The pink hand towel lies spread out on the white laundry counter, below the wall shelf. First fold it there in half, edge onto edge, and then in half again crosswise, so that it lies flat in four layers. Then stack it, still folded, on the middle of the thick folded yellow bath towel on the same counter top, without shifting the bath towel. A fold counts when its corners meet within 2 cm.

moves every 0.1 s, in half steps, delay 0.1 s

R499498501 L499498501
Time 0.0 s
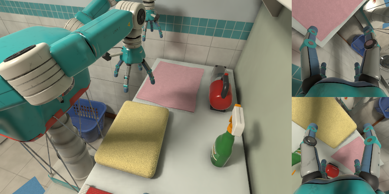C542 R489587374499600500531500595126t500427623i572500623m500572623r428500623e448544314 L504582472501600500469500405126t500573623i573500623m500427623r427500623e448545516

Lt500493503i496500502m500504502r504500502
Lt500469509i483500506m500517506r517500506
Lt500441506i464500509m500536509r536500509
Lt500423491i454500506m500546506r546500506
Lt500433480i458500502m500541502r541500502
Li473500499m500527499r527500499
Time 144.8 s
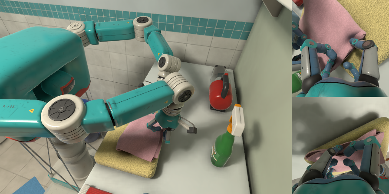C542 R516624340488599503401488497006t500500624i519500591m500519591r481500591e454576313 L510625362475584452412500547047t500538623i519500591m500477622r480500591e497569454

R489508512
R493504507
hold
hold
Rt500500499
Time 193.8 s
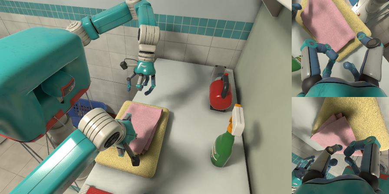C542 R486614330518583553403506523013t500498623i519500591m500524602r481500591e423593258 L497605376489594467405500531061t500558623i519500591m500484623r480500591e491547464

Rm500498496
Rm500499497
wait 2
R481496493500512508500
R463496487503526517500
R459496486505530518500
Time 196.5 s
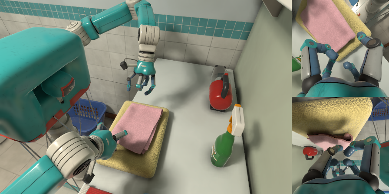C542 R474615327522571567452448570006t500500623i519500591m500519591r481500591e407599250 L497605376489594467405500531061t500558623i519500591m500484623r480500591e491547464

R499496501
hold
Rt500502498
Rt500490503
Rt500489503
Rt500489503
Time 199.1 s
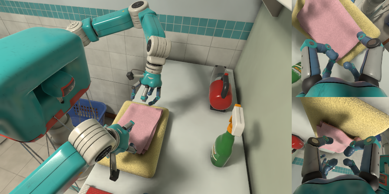C542 R482615327517580557420477555037t500469620i519500591m500519591r481500591e418595255 L502611367480595476408490538061t500558623i519500591m500484623r480500591e494553450

R517502499483476486500t500499500e522482512 L507514481506506505500
R520506499483474489500 L507514481506506505500
R521512501483474489500t500499501 L507514484506504505500
R524516501483474489500 L505512486504504504500
R523520499481476491500 L500510489504506504500
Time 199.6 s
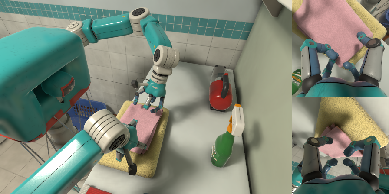C542 R487616326515587548408494539038t500468620i519500591m500519591r481500591e425591259 L504616362474595482411484542061t500558623i519500591m500484623r480500591e495557440

R520518502483478492500 L500508492504506504500
R510510501489486495500 L500504494503502503500
R501500501
hold
R499498501500500500500
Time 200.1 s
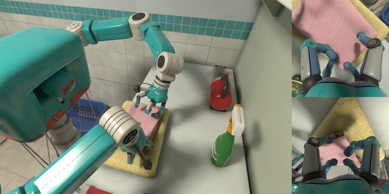C542 R492621326513591538403505522038t500468621i519500591m500519591r481500591e429590263 L504619360470594486413479544061t500558623i519500591m500484623r480500591e495560435

R500498500
hold
R497498500 L499498501
R500510503 L499506501
R502520504 L500516500
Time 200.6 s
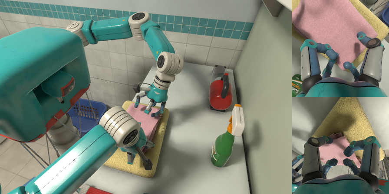C542 R492621326513591538402504522038t500468621i519500591m500519591r481500591e429591263 L504619360470594486413479544061t500558623i519500591m500484623r480500591e495560435

R502520504 L501518499
R500514503 L501514499
R499508501 L500508500
R499504501 L500504500
L500502500
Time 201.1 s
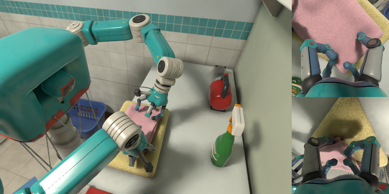C542 R493626327513591538403504522038t500468621i519500591m500519591r481500591e429593264 L505623360470594486413479544061t500558623i519500591m500484623r480500591e495563434

L499500501
R499498501
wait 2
R497498500
R497500500 L499498501
R499502501 L499500501
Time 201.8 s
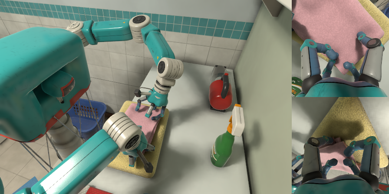C542 R493627327513591538403504522038t500468621i519500591m500519591r481500591e429593264 L505623360470594486413479544060t500558623i519500591m500484622r480500591e495563434

hold
L502500504
L502498507
L505498510
L506498511
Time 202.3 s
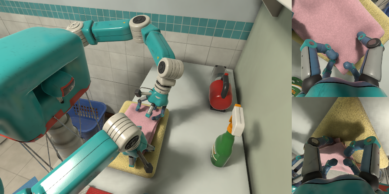C542 R493627327513591538403505522038t500468621i519500591m500519591r481500591e429594264 L505624360470594486413479544060t500558623i519500591m500484622r480500591e495563435

L506498511
L505498510
hold
hold
hold
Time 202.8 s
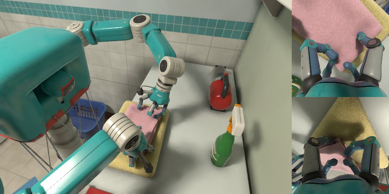C542 R493627327513591538403505522038t500468621i519500591m500519591r481500591e429594264 L507624362470594486413479544060t500558623i519500591m500485622r480500591e495563437

L500500503
R499500501 L502502504
L503502508
L503500511
L505500513
L505498513
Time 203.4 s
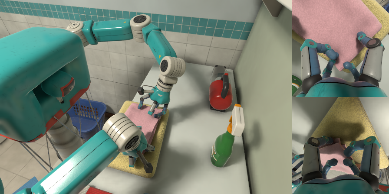C542 R493628327513591538403505522038t500468621i519500591m500519591r481500591e429594264 L508624364470594486413479544059t500558623i519500591m500485622r480500591e496563438

L503498511
L502498507
hold
hold
R501492501 L500478503e497484500
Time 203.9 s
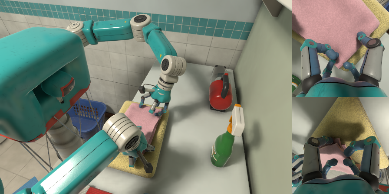C542 R493628327513591538403505522038t500468621i519500591m500519591r481500591e429594264 L508624366470594486413479544059t500558623i519500591m500485622r480500591e496563439

R503484500 L497460503e496474502
R500480500 L474450492493504499500
R494480497 L446452479486508498500
R490484496500498500500 L446466479487506499500
L470484488
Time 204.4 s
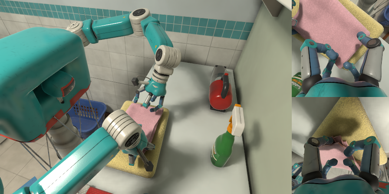C542 R493624326513591538403504522038t500468621i519500591m500519591r481500591e430592264 L502615363471594481414483549061t500558623i519500591m500484623r480500591e495558442

hold
hold
R480496495499496499500 L474490489496502499500
R462494491498494496500 L447484475491504497500
R459494489500494497500 L430484464490504499500
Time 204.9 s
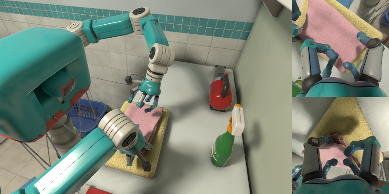C542 R491624326512592538402505520038t500468621i519500591m500519591r481500591e428592263 L498613361470593479415484550061t500558623i519500591m500484623r480500591e495557442

R466496490500494497500 L425492457490506499500
R480498495 L426500453491506497500
L428506448493506496500
L433512448493506496500e490496455
L442516451493506496500e489498451
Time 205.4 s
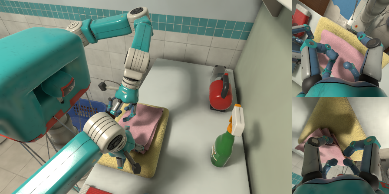C542 R484623324513591538402507516038t500468621i519500591m500519591r481500591e423593258 L476613347471592473418491556061t500558623i519500591m500484623r480500591e494555435

L452516458494504497500
L461514466496502499500
L477506481496502499500
hold
hold
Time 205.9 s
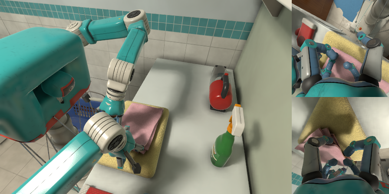C542 R484623324513591538402507516038t500468621i519500591m500519591r481500591e423593258 L467617338472591470419495559061t500558623i519500591m500484623r480500591e491556425

hold
R497506497 L501510490
R497514494 L504520481
R498514496 L502526483
R499512499 L503526491
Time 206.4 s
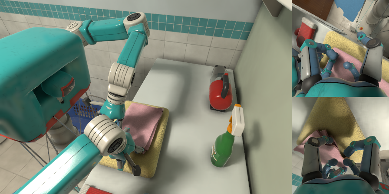C542 R484626323513591538402507516038t500468621i519500591m500519591r481500591e423593258 L467620336472591469419495559061t500558623i519500591m500484623r480500591e491558423

R499506507 L501522499
R499502510 L500518500
R500500508 L500514500
R500502503 L497510500
R500502500 L497504500
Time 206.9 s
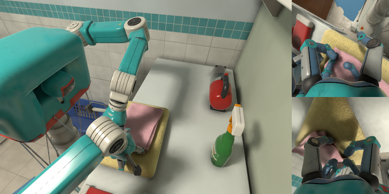C542 R484628324513591538402507516038t500468621i519500591m500519591r481500591e423595259 L468626335472591469419495559060t500558623i519500591m500484622r480500590e491561422

R499502501 L497502500
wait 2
R499502499
hold
R503502500t500502498
R507504498t500502497
R508502497t500500497
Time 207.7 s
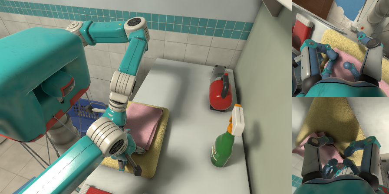C542 R485628324513591539402508516037t500469620i519500591m500519591r481500591e423595259 L468626335473591469419496559059t500558623i519500591m500485622r480500590e491562422

R508500497t500500497
R510498498
R508498500t500499502
R507496498t500498504
R506496500t500497504
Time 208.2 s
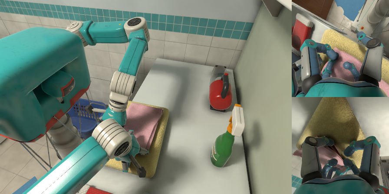C542 R488629324513591538402507516035t500471616i519500591m500519591r481500591e424595260 L468626335473591469419496559059t500558623i519500591m500485622r480500590e491562422

R503498500t500497504
hold
hold
Rt500498500
Rt500498498
R503504500t500497498
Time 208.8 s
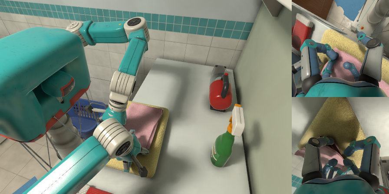C542 R488628324513591538402508516035t500471620i519500591m500519591r481500591e425595260 L468626335473591469419496559059t500558623i519500591m500485622r480500590e491562422

R506504500t500496498
R506500500t500498497
R506500500t500499498
R506498500t500502500
R506496500t500502504
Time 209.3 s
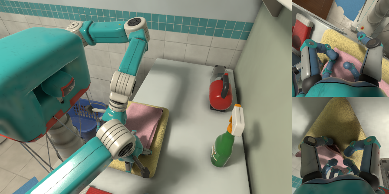C542 R490629324513591538402507516037t500469616i519500591m500519591r481500591e426595261 L468626335473591469419496559059t500558623i519500591m500485622r480500590e491562422

Rt500500505
Rt500498506
Rt500496506
Rt500495505
Rt500494503
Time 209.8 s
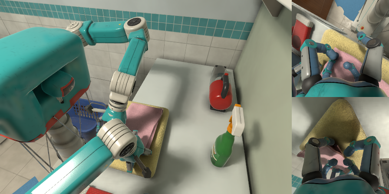C542 R491628323514591538402508516034t500472620i519500591m500519591r481500591e426595261 L468626335473591469419496559059t500558623i519500591m500485622r480500590e491562422

R497502500t500493499
R496500493t500490498
R494494483t500490498
R489488479t500491497
R478482482t500503499
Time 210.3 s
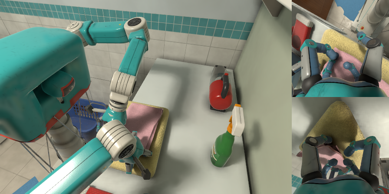C542 R490628322513591538402507516041t500465620i519500591m500519591r481500591e425595260 L468626335473591469419496559059t500558623i519500591m500485622r480500590e491562422

R466478490t500507501
R459474500
R465478508t500504502
R482488508
Rt500500501
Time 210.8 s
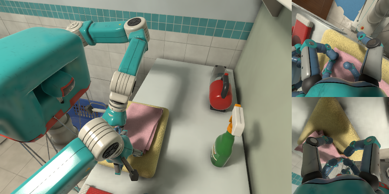C542 R483623319513591538402507516039t500467620i519500591m500519591r481500591e420593256 L468626335473591469419496559059t500558623i519500591m500485622r480500590e491562422

hold
L499498501500500500500
hold
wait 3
R503510508
R508522515
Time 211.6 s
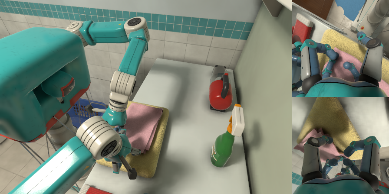C542 R482623320513591538402507516038t500468621i519500591m500519591r481500591e420592256 L468626335473591469419496559059t500558623i519500591m500485622r480500590e491562422

R508518518
R508508518
R508500515 L497498500
R505498513
R502498510
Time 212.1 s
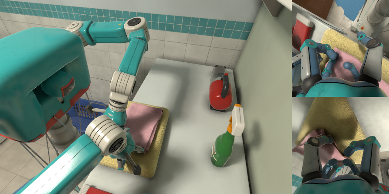C542 R484627324513591538402507516038t500468621i519500591m500519591r481500591e423595259 L468626335473591469419496559059t500558623i519500591m500485622r480500590e491562422

R502500507
R499502504
R499504501
R497504500
R497502500
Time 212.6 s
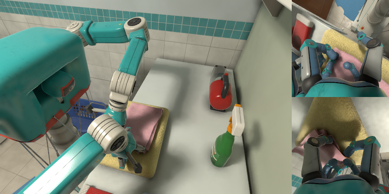C542 R485628326513591538402507516038t500468621i519500591m500519591r481500591e424595259 L468626335473591469419496559059t500558623i519500591m500485622r480500590e491562422

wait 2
R500502500
R500504500t500501500
R503504500
R506502497
R508502497
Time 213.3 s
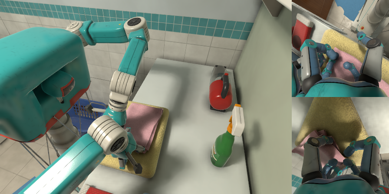C542 R485628326513591539402508516037t500469620i519500591m500519591r481500591e424596260 L468626335473591469419496559059t500558623i519500591m500485622r480500590e491562422

R508502497
R508502497
R508502497t500497501
hold
R504500498
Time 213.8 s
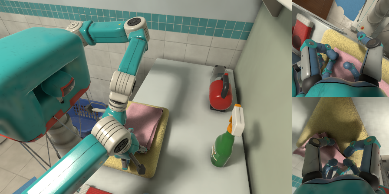C542 R487628325513591539402508516033t500473619i519500591m500519591r481500591e425596260 L468626335473591469419496559059t500558623i519500591m500485622r480500590e491562422

hold
hold
R497498500
R492494500
R490490496
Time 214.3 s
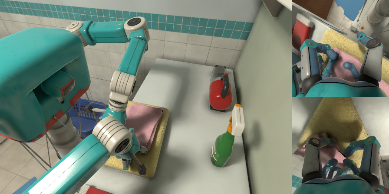C542 R487628325513591538402507516034t500472619i519500591m500519591r481500591e425595260 L468626335473591469419496559059t500558623i519500591m500485622r480500590e491562422

R490488490
R490486485
R488484481t500499500
R481482482
R473480488
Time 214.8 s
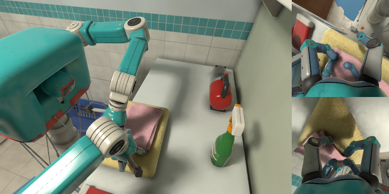C542 R485626322513591538402507516037t500469621i519500591m500519591r481500591e423594258 L468626335473591469419496559059t500558623i519500591m500485622r480500590e491562422

R473480499
R479482508
R487488507
hold
hold
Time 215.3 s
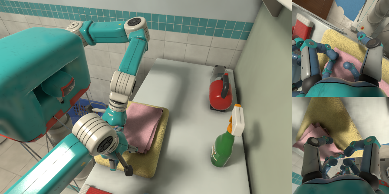C542 R479622322513591538402507516038t500468620i519500591m500519591r481500591e420592255 L468626335473591469419496559059t500558623i519500591m500485622r480500590e491562422

R506494503 L496480499
R513492507500502500500 L496460499
R516490507 L500448514503498500500
R517490508501502501500 L508448535507496501500
R519492509501502501500 L517456555510494504500
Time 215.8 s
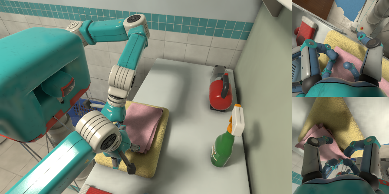C542 R482621322513591538402507517038t500468620i519500591m500519591r481500591e422592257 L468619336473591470419495558060t500558623i519500591m500484623r480500590e491558423

R520494508500502500500 L525470570510494504500
R522496509500504500500 L528482576510494504500
R520498511 L529490577511494502500e507486559
R519500509501502501500 L531498575513494504500e505488559
R519502509500502503500 L530506573511494502500
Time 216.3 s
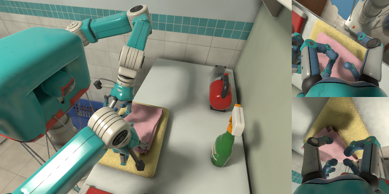C542 R488620325513591539402506520038t500468620i519500591m500519591r481500591e426591260 L475612354472593477416487552061t500558623i519500591m500484623r480500590e493553438

R519504509499504501500 L530514570511494502500
R516504509 L530516561510494504500
R514504508500502500500 L523518552509494503500
R512502508 L518516539507494501500
R506500505 L511508521
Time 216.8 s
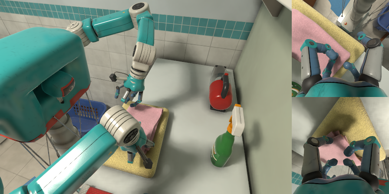C542 R493622327513591538402504522038t500468620i519500591m500519591r481500591e430592264 L483616372470594484413480546061t500558623i519500591m500484623r480500590e495554452

L502500507
hold
hold
R500508500 L499508501
R500516500 L497520500
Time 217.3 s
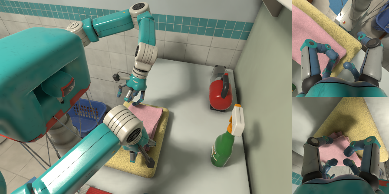C542 R494622328513591538403504522038t500468620i519500591m500519591r481500591e431592265 L485618375470594485413479544061t500558623i519500591m500484623r480500590e495555454

R500518500 L497524500
R499516501 L499520501
R496512502 L499514501
R496508502 L497510500
L497506500
